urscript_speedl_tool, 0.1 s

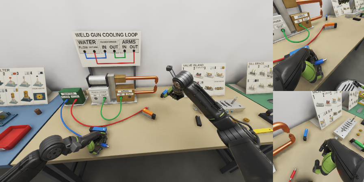R 207 370 482, -40 87 29, 84 21 50, 19, tips 17 23 106, 17 71 108, 6 44 74, -10 40 66, -22 39 59. L -177 522 235, 47 87 -12, -29 2 -96, 8, tips 18 -33 107, 17 -68 108, 6 -43 73, -10 -40 65, -21 -39 59. Base. Head -4 34. Camera 519, 0 56 83, 100 0 0

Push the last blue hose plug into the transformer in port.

speedl(in_tool([0.000, 0.000, 0.000, 0.00, 0.00, 0.00]), a=5) # right
rq_move(203) # right
set_thumb([0.000, 0.000, 0.000]) # right
set_index([0.000, 0.000, 0.000]) # right
set_middle([0.000, 0.000, 0.000]) # right
set_ring([0.000, 0.000, 0.000]) # right
set_little([0.000, 0.000, 0.000]) # right
speedl(in_tool([0.000, 0.000, 0.000, 0.00, 0.00, 0.00]), a=5) # left
rq_move(238) # left
set_thumb([0.005, -0.022, -0.010]) # left
set_index([0.005, 0.025, -0.010]) # left
set_middle([0.001, 0.005, -0.010]) # left
set_ring([0.001, -0.007, -0.010]) # left
set_little([0.007, 0.001, -0.010]) # left
set_base([0.000, 0.000, 0.00])
set_head([0.00, 0.00])
